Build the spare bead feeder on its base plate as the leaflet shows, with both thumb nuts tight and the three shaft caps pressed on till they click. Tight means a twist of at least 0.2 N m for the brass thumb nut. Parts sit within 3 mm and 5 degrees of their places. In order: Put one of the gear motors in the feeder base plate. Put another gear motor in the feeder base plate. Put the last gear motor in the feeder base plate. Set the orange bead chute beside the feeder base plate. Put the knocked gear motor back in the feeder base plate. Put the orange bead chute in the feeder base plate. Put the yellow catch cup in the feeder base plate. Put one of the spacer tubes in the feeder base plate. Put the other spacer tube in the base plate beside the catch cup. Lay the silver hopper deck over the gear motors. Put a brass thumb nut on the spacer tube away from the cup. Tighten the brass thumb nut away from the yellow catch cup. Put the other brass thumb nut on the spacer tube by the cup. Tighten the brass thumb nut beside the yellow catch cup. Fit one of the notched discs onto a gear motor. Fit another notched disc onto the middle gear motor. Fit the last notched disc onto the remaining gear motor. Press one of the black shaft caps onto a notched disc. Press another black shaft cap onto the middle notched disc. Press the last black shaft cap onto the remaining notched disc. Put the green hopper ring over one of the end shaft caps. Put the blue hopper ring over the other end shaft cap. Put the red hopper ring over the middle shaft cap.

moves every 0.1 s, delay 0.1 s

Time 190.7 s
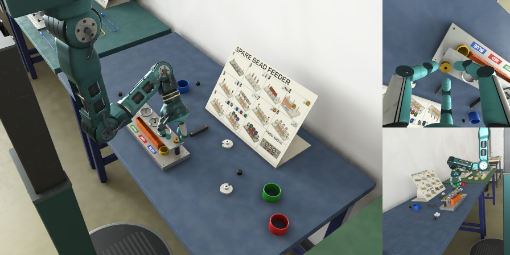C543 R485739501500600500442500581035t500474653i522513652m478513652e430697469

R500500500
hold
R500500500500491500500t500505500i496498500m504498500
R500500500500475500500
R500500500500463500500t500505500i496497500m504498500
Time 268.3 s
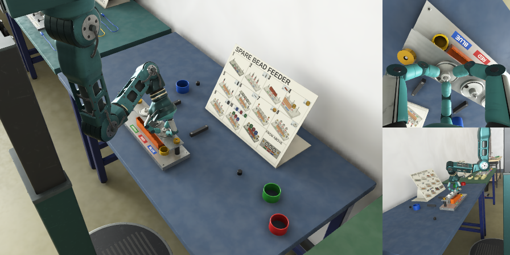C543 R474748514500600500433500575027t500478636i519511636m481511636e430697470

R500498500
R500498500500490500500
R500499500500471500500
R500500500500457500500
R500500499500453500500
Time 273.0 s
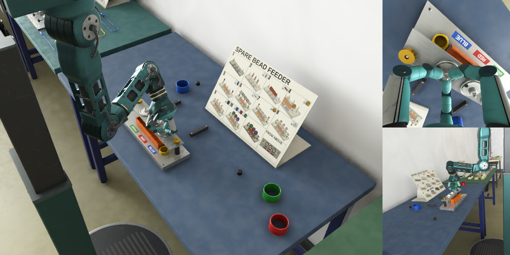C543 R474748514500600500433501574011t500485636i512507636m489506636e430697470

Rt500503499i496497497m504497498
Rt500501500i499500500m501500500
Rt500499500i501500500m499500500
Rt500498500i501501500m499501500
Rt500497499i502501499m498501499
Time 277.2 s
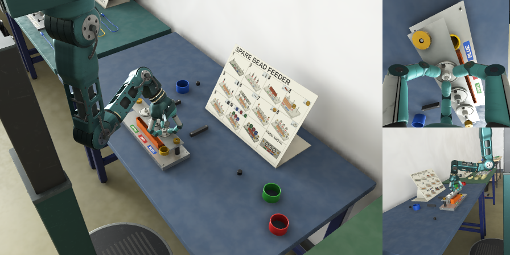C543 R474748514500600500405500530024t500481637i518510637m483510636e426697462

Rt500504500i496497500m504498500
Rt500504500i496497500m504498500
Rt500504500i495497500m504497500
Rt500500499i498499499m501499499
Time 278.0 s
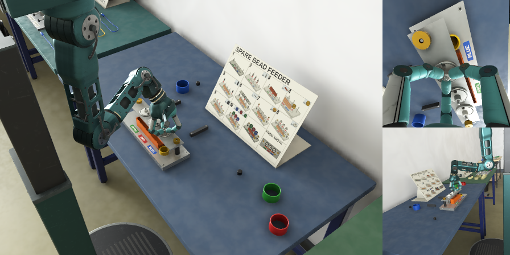C543 R474748514500600500405500530011t500486636i512507636m488507636e426697462

hold
hold
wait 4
R500500500500499500500
R500500500500495500500
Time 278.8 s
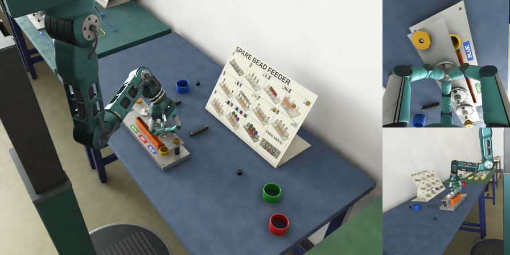C543 R474748514500600500405500530011t500487635i512507636m488507636e426697462

R500500500500492500500
R500500500500494500500
hold
hold
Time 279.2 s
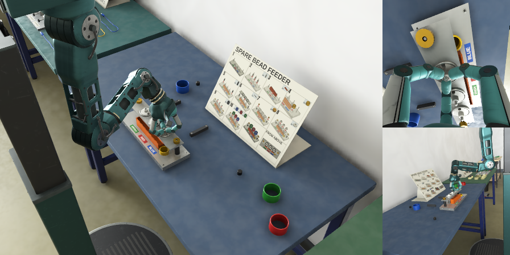C543 R474748514500600500402500522011t500487635i512507636m488507636e425697461

Rt500503498i494497496m506496496
Rt500501500i498499499m502499499
Rt500499500i501500500m499500500
Rt500499500i501501500m499501500
Rt500498500i502501500m498501500
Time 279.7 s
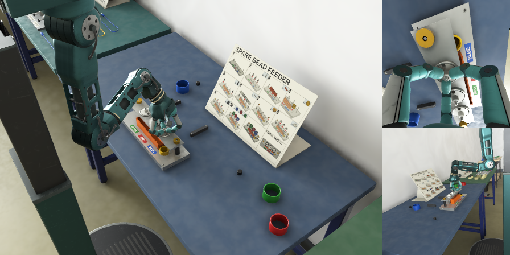C543 R474748514500600500402500522013t500485636i513507636m487508636e425697460

Rt500498500m498501500
Rt500494500i505503500m495503500
Rt500494500i505503500
hold
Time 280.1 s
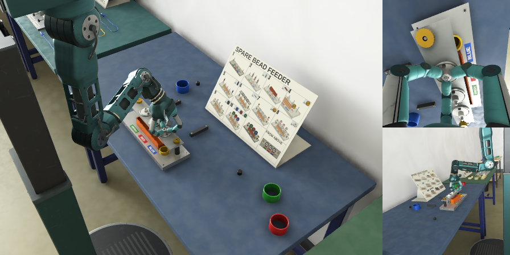C543 R474748514500600500402500522021t500481636i516509636m483510636e425697460

hold
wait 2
R500499500
R500497500
R500494500
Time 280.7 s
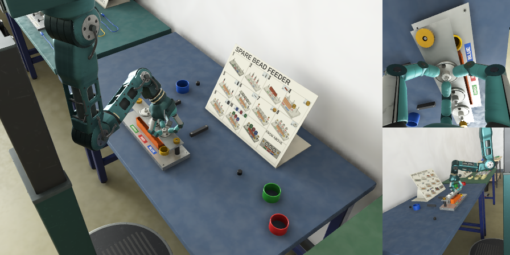C543 R474748514500600500402500522027t500478636i519511636m481511636e425697460

R500489500
R500484500
R500478500
R500475500
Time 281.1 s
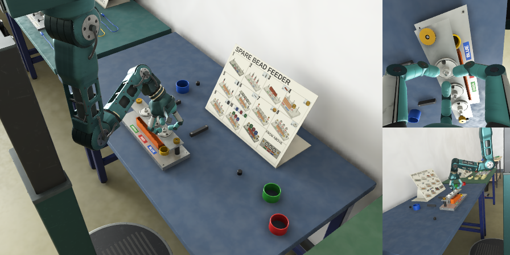C543 R474743514500600500402500522027t500478636i519511636m481511636e425697461

R500479500
R500485500
R500492500
hold
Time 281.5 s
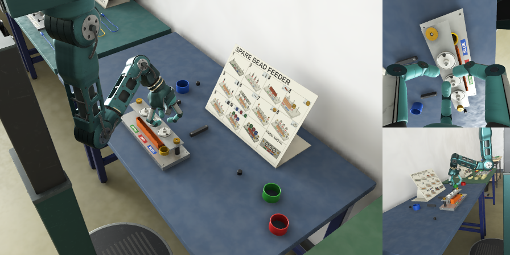C543 R474734514500600500402500522027t500478636i519511636m481511636e426697463

hold
hold
R494502509500496500500t500495500i505503500m495503500
R487503519500491500500t500492500i507504500m493504500
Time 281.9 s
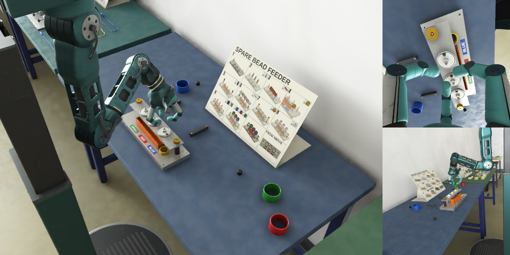C543 R473733514500600500402500521027t500478636i519511636m481511636e426697463

R480505529500486500500
R475507536500483500500m496502500
R473507539500482500500
R473507540500482500500
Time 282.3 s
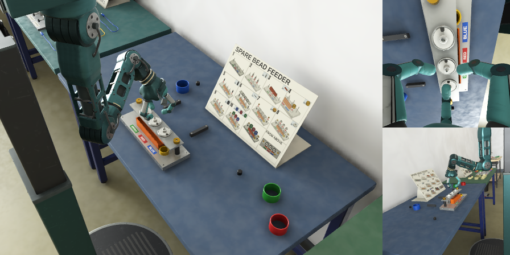C543 R464736528500600499400500500043t500470636i526515636m474515636e429697466

R473507540501482501500
R474507539501482501500
R473507539501482501500
R473507539500481501500
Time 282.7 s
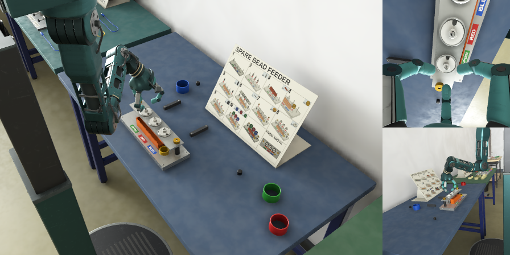C543 R453739545500600499404500473043t500470636i526515636m474515636e430697475

R473507539500481500500
R473507539501482500500
R473507539501482501500
R474507539501482501500
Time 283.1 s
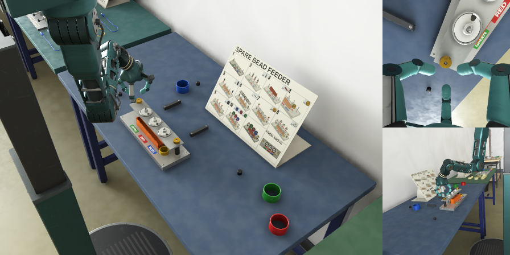C543 R441742562501600499415500447043t500470636i526515636m474515636e429695487

R474507539501482501500
R473507539501482500500
R473508539501482500500
R474510538501482500500
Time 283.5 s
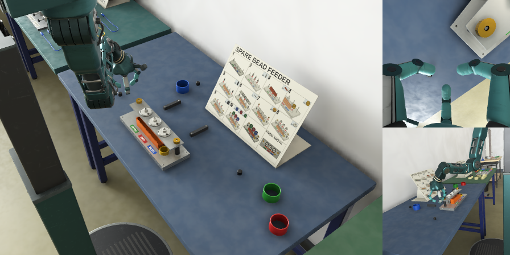C543 R429745579501600499433500426043t500470636i526515636m474515636e426691499

R477514533501483501500
R482517527501485501500
R488518518501488501500
R494516510501492500500
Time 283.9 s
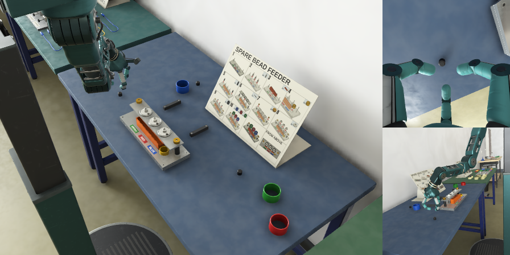C543 R420752593500600499452499412043t500470636i526515636m474515636e422685512

R499510503501496500500
hold
hold
R500500500
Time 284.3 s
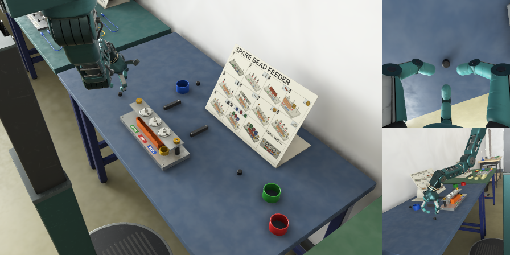C543 R419755594500600500457500410043t500470636i526515636m474515636e422683515

hold
hold
R500510500500498500500t500504500i498499500m502499500
R499520500500496500500t500506500i496498500m504498500
R499525500i496498500
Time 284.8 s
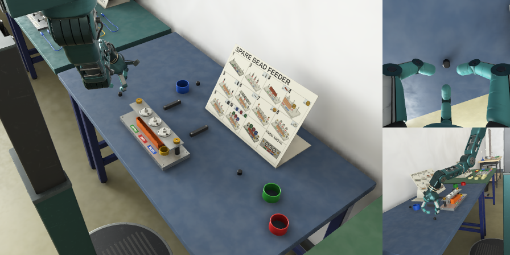C543 R419757594500600500458500409042t500471636i525515636m474515636e422683515

R500524501i496498500m504498500
R500518500t500502500i496498500m504498500
R500510500t500502500i496498500m504498500
Rt500503500i496498500m504498500
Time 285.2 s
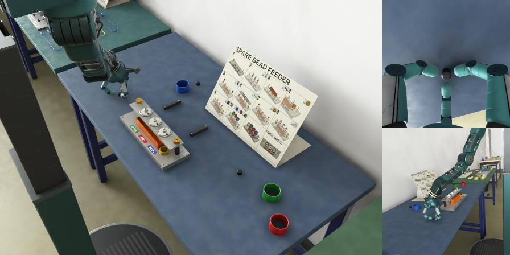C543 R419767594500600500460500408032t500476636i521512636m479512636e421679520

Rt500503500i496498500m504498500
Rt500503500i496498500m504498500
Rt500503500i496497500m504498500
Rt500504500i496497500m504498500
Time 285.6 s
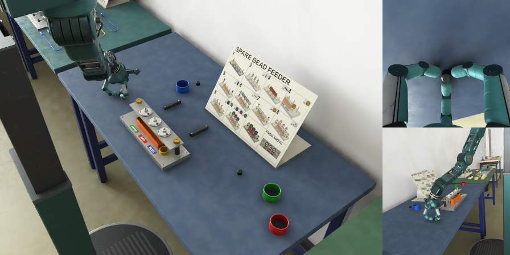C543 R419768594500600500460500408022t500480636i516509636m483510636e421679521

Rt500504500i496497500m504498500
Rt500504500i496497500m504498500
Rt500501499i497498498m503499498
R500499499t500504496i493496493m507496494
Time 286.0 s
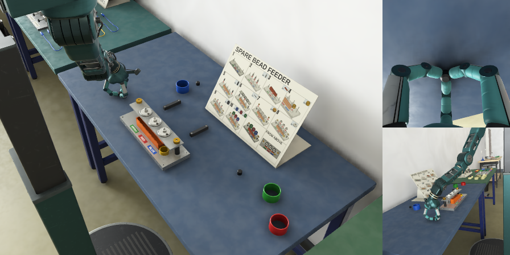C543 R419768595500600500460500408015t500483637i513507637m487508637e421679521

R500496499t500507494i488493490m512493490
R502487498500501500500t500508495
R504477495500502500500
R510471485500503500500
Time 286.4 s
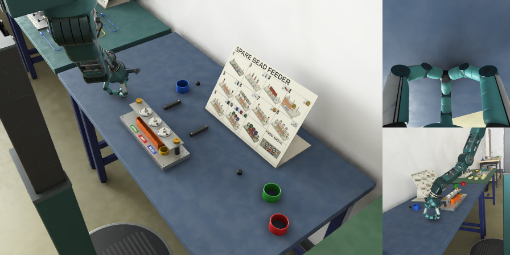C543 R419765594500600500460500408013t500484635i511507635m487507635e421681518

R516468476500503500500
R522471468499503500500
R525476464499504500500
R527480461499505500500
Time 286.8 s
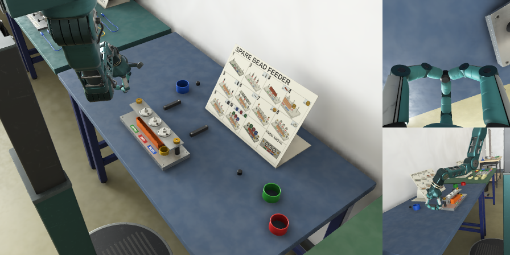C543 R425752585500600501456501410013t500484635i511507635m487507635e425689503

R528482461499504500500
R528483460499504500500
R528483460499504500500
R529483460499504500500
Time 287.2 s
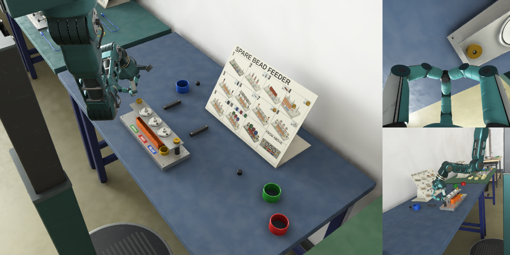C543 R437744568500600500450500413013t500484635i511507635m487507635e429695487

R528484460499505499500
R526489462499504499500
R524496465499504500500
R518504475
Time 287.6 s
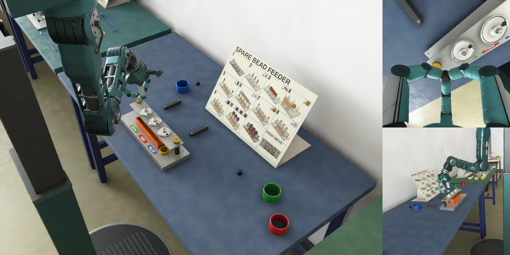C543 R448737551500600500445500416013t500484635i511507635m487507635e430697473

R511511485500502499500
R505510494
R501505498
R500501500
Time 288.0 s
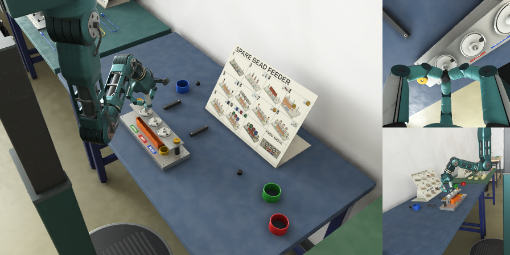C543 R454740543500600500442500418013t500484635i511507635m487507635e429697466

hold
hold
R500502500
R500504499
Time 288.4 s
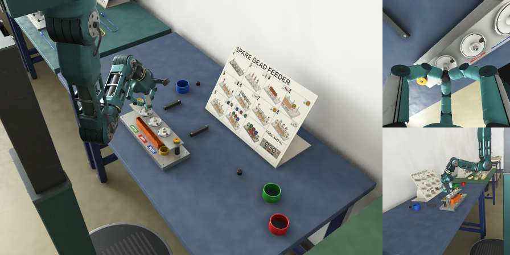C543 R454740543500600500442500418013t500484635i511507635m487507635e429697466

R500505499
R500505500
R500505500
R500505500
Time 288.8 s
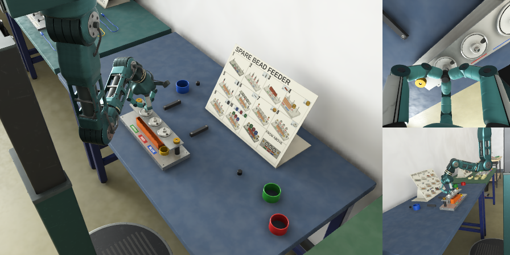C543 R454743543500600500442500418013t500484635i511507635m487507635e429697465

R500505500
R500505500
R500506500
R500506500
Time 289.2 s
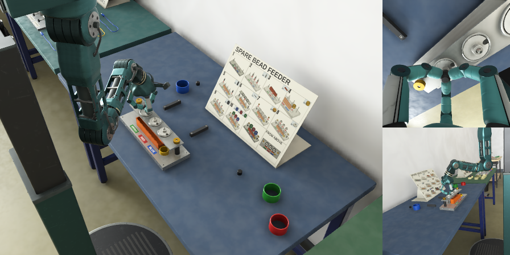C543 R454745543500600500442500418013t500484635i511507635m487507635e428697465

hold
hold
R500503500t500505498i493496496m507496496
R500502500t500501499i499499499m501499499
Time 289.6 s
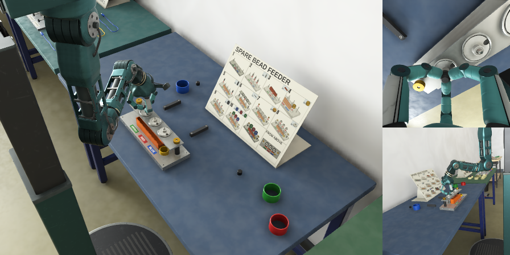C543 R454745543501600500442501418013t500484635i511507635m487507635e428697465

R500501500t500499500i501500500m499500500
R500500500t500498500i501501500m499501500
Rt500498500i502501500m498501500
R500499500t500497500i502501500m498501500
Rt500492500i509505500m493504500
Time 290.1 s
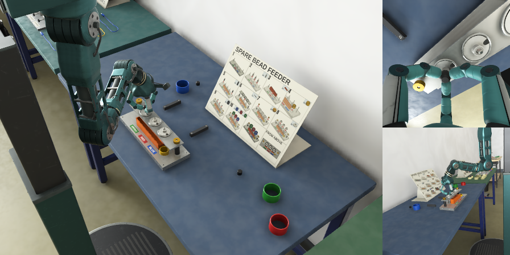C543 R454745543500600500442500418017t500481635i513508635m486508635e428697465

R500496500t500488501i512507501m489506501
R500486500500501500500t500492501
R503476502500502500500
R513470511500505500500t500499500
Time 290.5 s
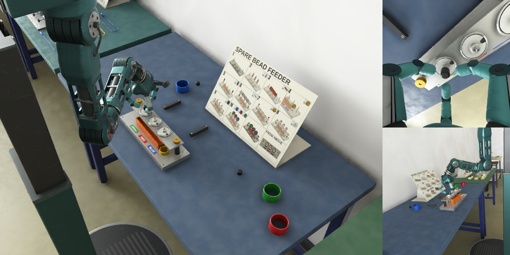C543 R454741543500600500442500419041t500470636i524514636m476514636e428697465

R524471520499508501500m499501500
R533480528499509500500
R538491532500510500500
R540498533500510500500
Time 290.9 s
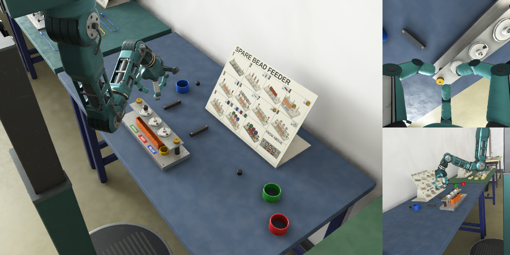C543 R465731552500600500433500426043t500470636i526515637m474515636e432696478

R541501532500509500500
R540502532500509499500
R540502533500510499500
R540502533501509499500
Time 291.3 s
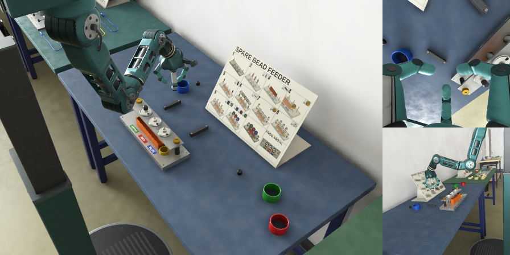C543 R482731566499600499423499437043t500470636i526515637m474515636e441692495

R540502532501509499500
R536503530501509499500
R532502527501508499500
R525501521501506499500
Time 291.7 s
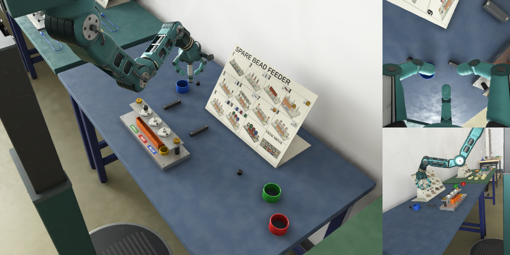C543 R499732580499600499415499448043t500470636i526515637m474515636e452682511

R517501515500504499500
R508501508
hold
R500500499501500500500
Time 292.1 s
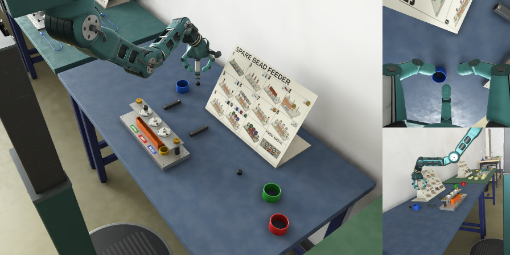C543 R506733585500600499412499452043t500470636i526515637m474515636e458674519

hold
R500500500
B501500501
B510500508
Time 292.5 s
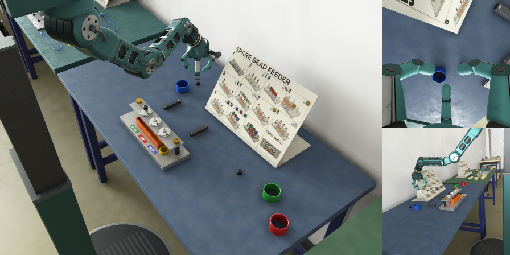C543 R505733585500600500412500452043t500470636i526515637m474515636e458674519

B524500520
R501502502 B538501533
B546502540
B545502538
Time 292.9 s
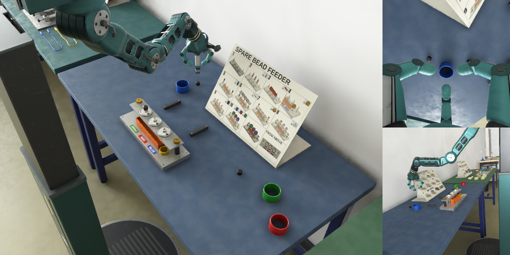C543 R505732597500600500416500446043t500470636i526515637m474515636e462674527

B536501528
B520500515
R496495495
hold
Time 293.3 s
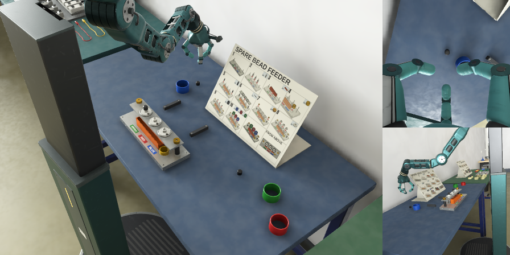C543 R506734614499600499420499440043t500470636i526515637m474515636e468674540

hold
R501500500
hold
hold
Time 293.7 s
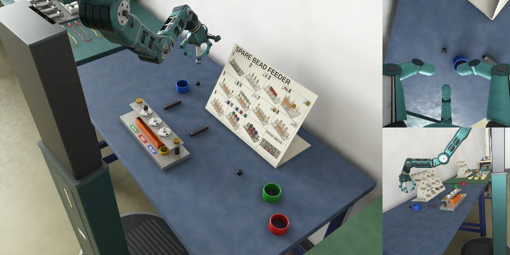C543 R505732611500600500420500440043t500470636i526515637m474515636e467674540

hold
hold
hold
hold
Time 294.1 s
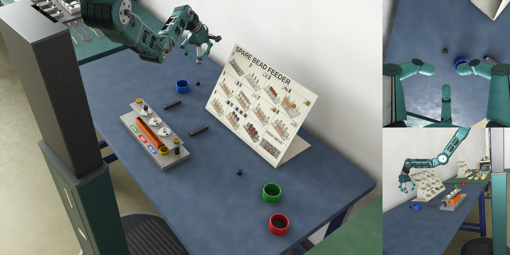C543 R505732611500600500420500440043t500470636i526515637m474515636e468674540

R501503501
R501510501e500509500
R500517500e500518500
R500522499e500522500
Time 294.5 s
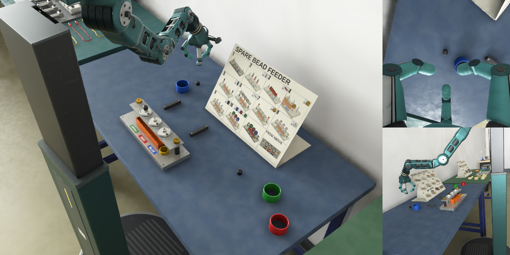C543 R506736612500600500420499440043t500470636i526515637m474515636e468676540

R500526500e500521500
R500526500e500521500
R500521501e500521500
R500519500e500521500
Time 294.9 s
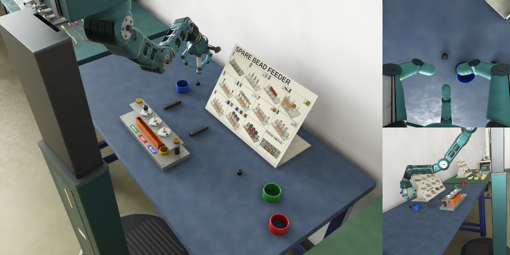C543 R506746612500600500420500440043t500470636i526515637m474515636e468685540

R500519500e500521500
R500519499e500521500
R500514500e500521500
R500507500
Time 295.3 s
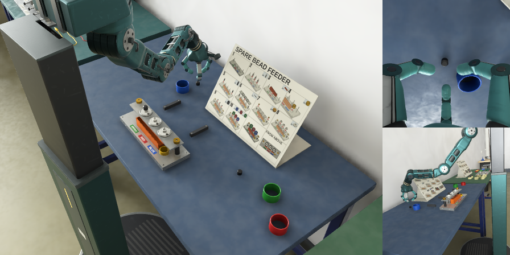C543 R506755611500600500420500440043t500470636i526515637m474515636e468694540

hold
hold
hold
hold
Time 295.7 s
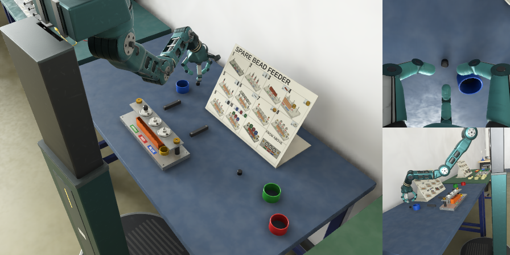C543 R506755612500600500420500440043t500470636i526515637m474515636e468697540

R500510501t500503500i498499500m502499500
R500521502t500506500i496497500m504498500
R500526502m504498500
R500525501t500504500i496497500m504498500
